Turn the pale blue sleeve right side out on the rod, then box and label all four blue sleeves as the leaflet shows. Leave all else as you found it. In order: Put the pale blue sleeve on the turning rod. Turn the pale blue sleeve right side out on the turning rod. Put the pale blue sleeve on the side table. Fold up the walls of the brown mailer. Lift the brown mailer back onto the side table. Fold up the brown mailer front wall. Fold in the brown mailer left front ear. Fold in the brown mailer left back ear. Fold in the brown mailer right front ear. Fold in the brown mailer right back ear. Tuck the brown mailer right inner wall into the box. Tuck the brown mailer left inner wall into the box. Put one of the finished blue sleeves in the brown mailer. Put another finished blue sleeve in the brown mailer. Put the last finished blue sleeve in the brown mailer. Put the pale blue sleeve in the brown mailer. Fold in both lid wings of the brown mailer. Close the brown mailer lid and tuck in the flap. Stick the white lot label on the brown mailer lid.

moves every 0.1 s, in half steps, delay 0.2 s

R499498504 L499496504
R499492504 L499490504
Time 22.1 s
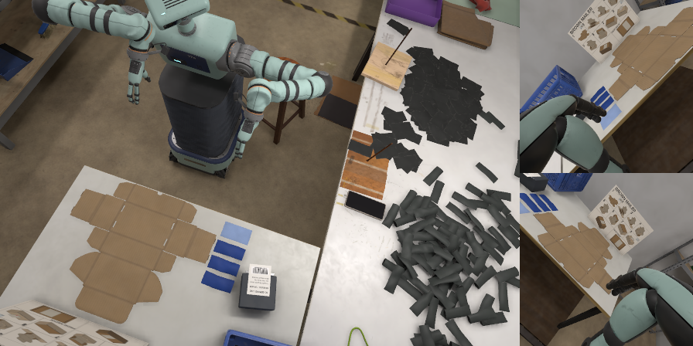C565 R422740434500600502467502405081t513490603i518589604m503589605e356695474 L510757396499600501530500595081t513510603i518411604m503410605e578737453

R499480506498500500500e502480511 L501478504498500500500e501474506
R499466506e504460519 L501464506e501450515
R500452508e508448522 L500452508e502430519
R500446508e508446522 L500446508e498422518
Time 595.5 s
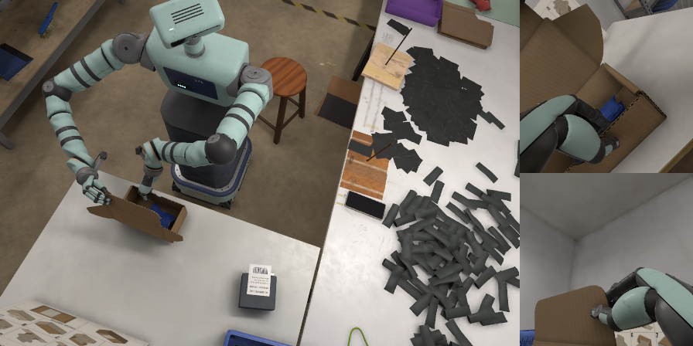C565 R407754340584515448480419445000t519538603i518548606m503540604e345754440 L426798362499600500534500594000t514464602i518455604m504454604e493712367

R507516508467500513500
R505518505467500513500t493521488i498475487
R505518503467500513500t492520489i498475488
R504520501467500513500
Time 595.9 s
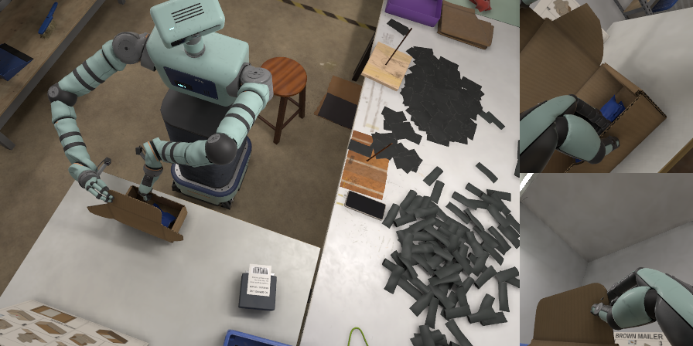C565 R408756343583508445488406468000t520541602i518550607m504540603e348759438 L426798362499600500534500594000t514464602i518454604m504454604e493712367

R502522500466500515500t490517490
R502522500468502516500
R502522500468502514500t489516490i497472486m501493496
R504520501467500513500i497471485
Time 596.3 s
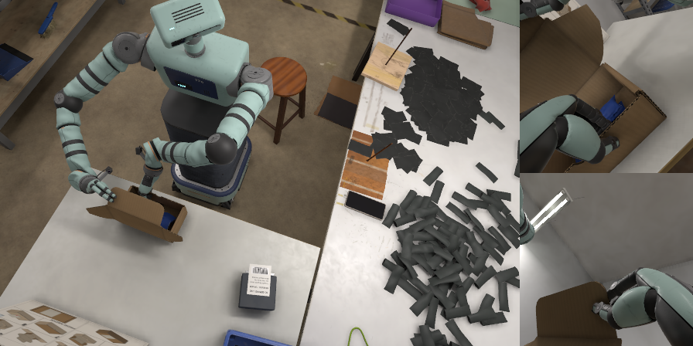C565 R408760344582502443498400493000t519541602i519551607m503544605e353763434 L426798362499600500534500594000t514464602i518455604m504454604e493712367

R504518499467500513500
R503516497468500514500
R501518496470500514500
R499520496475500511500t492521489i498475487m500490495
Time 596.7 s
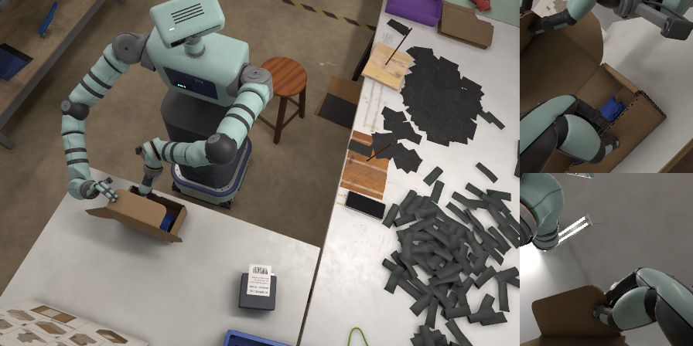C565 R409763344583495444507402519000t516538603i518547606m504545605e358766429 L426798362499600500534500594000t514464602i518455604m504454604e493712367

R498526489484500507500
R497530483
R499520487t495523488i498478489m501487494
Ri498481489m501485492
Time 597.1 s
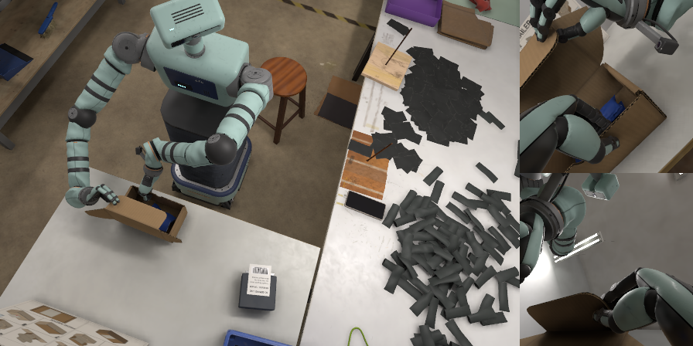C565 R408769342583491445511406532000t511535604i517544605m503548607e366767422 L426798362499600500534500594000t514464602i518455604m504454604e493712367

Rt502524488i498483490
hold
Rt505525487i498486492
R502496502504502501500
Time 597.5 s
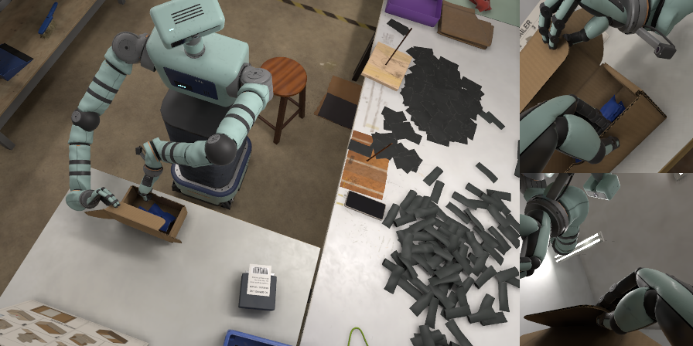C565 R408770341583492445511406531000t506535603i518541604m504547607e367767421 L426798362499600500534500594000t514464602i518455604m504454604e493712367

R501488504515502495500t507525487
R501478506529502490500
R500474510535502489500
R500472510537502487500t505520492i499488495m500490495
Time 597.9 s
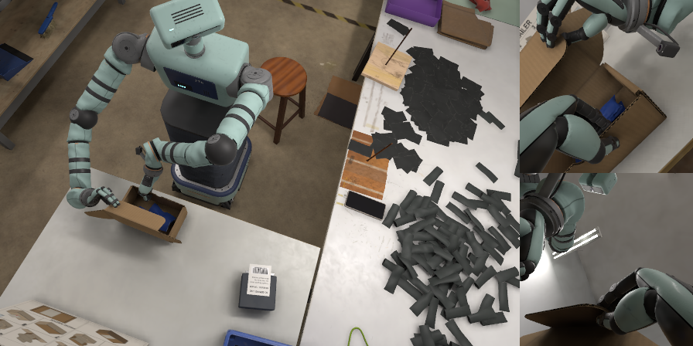C565 R408768342583495444508402521000t507535604i518541604m504546606e363767426 L426798362499600500534500594000t514464602i518455604m504454604e493712367

R501472506535502487500t501507498i499496499m500497499
R500474502535500487500t499500500i501499500m500501501
R498476500535500487500t500500499i503500499m500503500
R494476501533500487500t500502499i501498499m500501500 Lt502484493i499512494m500505498
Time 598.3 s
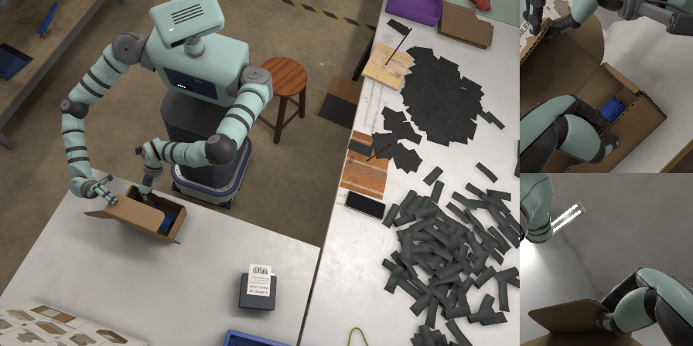C565 R408763343582503443499400493000t507533604i517543605m504546606e354765434 L426798362499600500534500594000t514464602i518455604m504454604e493712367

R478482506529500488500t500502499i500498499m500501500 Lt501495498i500504498m500502499
R463488513524502491500t500499500i500501499m500503500 Lt500501500i500499500m500499500
R454492517522502490500t502492500i500508499m500508499e472472527 Li500498500m500499500
R451496518522502490500t504485500i500517499m500512499 L502492500t500501499i500498500m500499499
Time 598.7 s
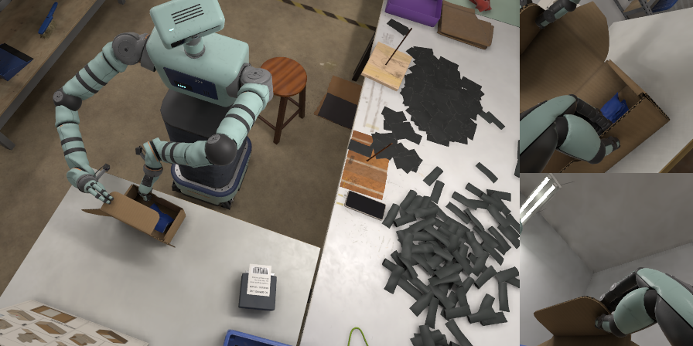C565 R403760343582509444490405471002t507532604i518545605m504548606e348761440 L426798362499600500534500594000t513466603i518454604m504452604e493712367

R457502511527506487500t505486500i500516500m500511499 L504470501t500502499i500497500m500498499
R464506507532510482500t503492500i500509501 L508446500500500502500t500506500i500494500m500495500
R466504505535512479500 L524440493498496508500t500511502i500491501m500491501
R466502505537514479500t501500500 L546450487499492516500m500493501
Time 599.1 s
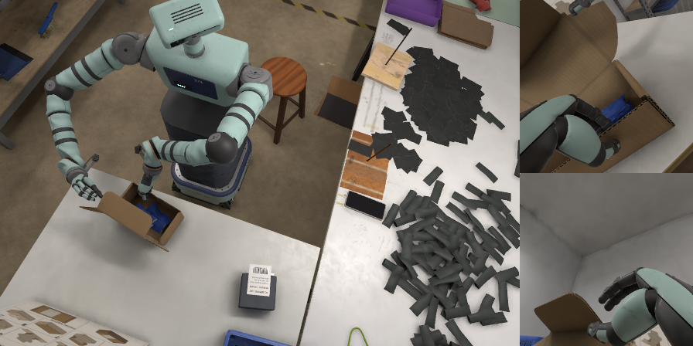C565 R393761345581512443478415452030t512518604i518561605m504560605e343756447 L426792362499600500534500594007t513469602i518450604m504449604e495707367

R465504503539514480500 L574468477500486529500i499495501m500496501
R463506500539514480500 L595482467500480539500t500503501
R466508497537514479500 L605490467499478543500e644522488
R467510493537514479500t500499500i500501500m500501500 L603490469499478545500t500502500i500499500e655544500
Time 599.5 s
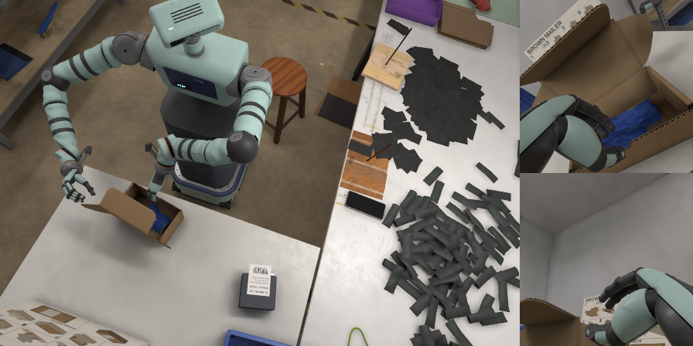C565 R384763345577516439460437433031t512518604i518561605m504561605e339753455 L440784357479598498523507597023t513478604i518443605m504442605e516705363

R470512487537514479500 L591488464501478545500e658570515
R474514480537514481500t500497500i500503500m500503500e499496494 L581488456499478545500t500502500i500498500m500498500e645580531
R480516469539514480500 L570486447499478545500e622572542
R486518462539514480500t500497500i500503500m500503500 L561482443498478547500t500503500i500497500m500497500e598562547
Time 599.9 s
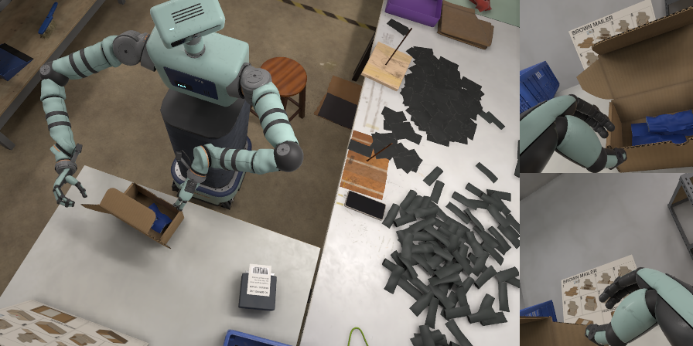C565 R377766343574521437447462425033t512517604i518562605m504562605e338752457 L457782350451587493506511599025t513480604i518442605m504442605e541713364

R484520458539514480500t500497500 L556484440496476546500e578556545
R484518462537514481500 L552486439497476544500i500498500m500498500e561554541
R488510477523510488500 L546486438499478545500t500502500i500498500m500498500e547560539
L536486434499480543500t500503500i500498500m500498500e535578536
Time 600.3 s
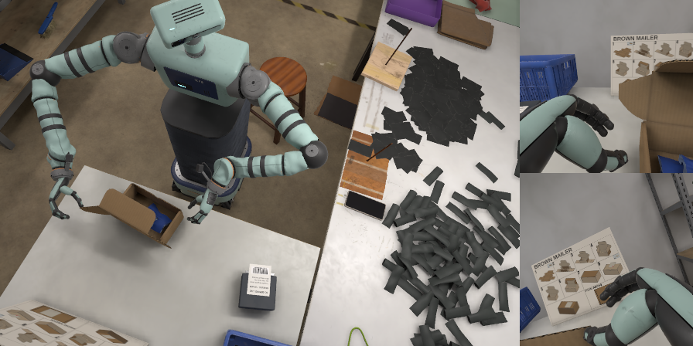C565 R373772333572529437435497424040t512513604i518565605m504566605e338738446 L470778335425563480483511598031t513483604i518439605m504439605e567729376

L521488431498482538500i500497500m500497500e513588525
L506490426497482534500t500502500e488588510
L494494421498484530500t500503500i500498500m500497500e471592502
L489498424499486526500t500502500e459594500
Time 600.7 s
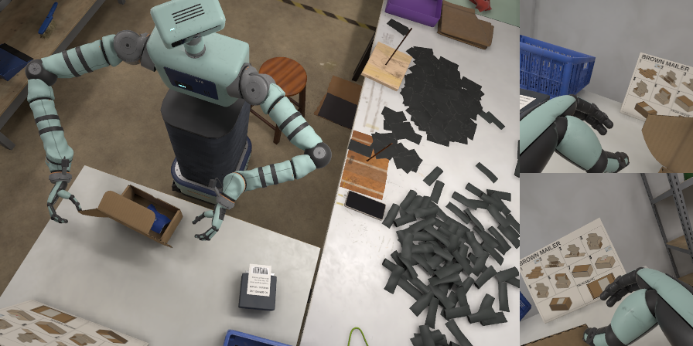C565 R373772332571530437433500425040t512513604i518565605m504566605e338735444 L474774319414540469468504595037t513485604i518436605m504436605e571744382

L493500454498490518500i500499500
L499500485
hold
hold
